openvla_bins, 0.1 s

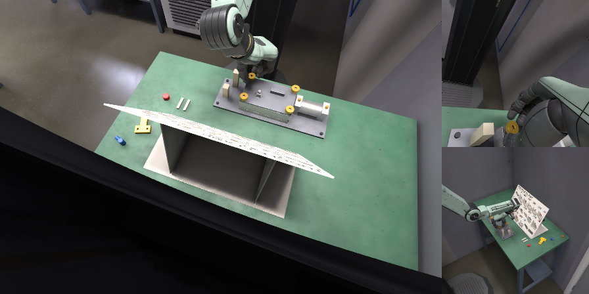R 97 -226 650, 4 39 92, 80 -56 20, 24, tips 19 35 149, 31 78 150, 8 78 150, -14 49 79. Base. Camera 1405, -1 -40 -92

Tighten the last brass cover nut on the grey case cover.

128 128 128 128 128 128 53 128 128 128 128 128 128 128 128 128 128 128 128 128 128 128
